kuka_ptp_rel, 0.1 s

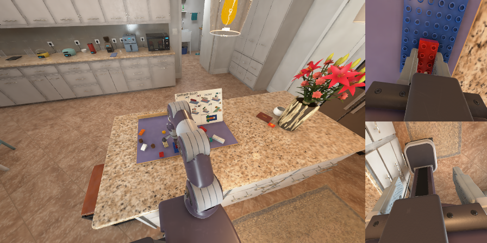R joints -15 1 6 125 0 48 15, 329 -114 1221, 0 0 -100, 0 -100 0, 94. L joints 95 44 30 81 22 28 -115, 65 607 961, 17 0 -98, -1 -100 0, 31. Torso joints 864. Base. Head 76 45. Camera -41 82 1743, 17 69 -71, 97 -24 0

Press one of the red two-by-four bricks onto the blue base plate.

R: PTP_REL {A1 -0.04, A2 0.00, A3 0.00, A4 -0.01, A5 -0.01, A6 0.01, A7 0.05}
L: PTP_REL {A1 -0.01, A2 0.13, A3 -0.03, A4 -0.11, A5 0.00, A6 0.02, A7 0.01}
L: GRIP(20.6)
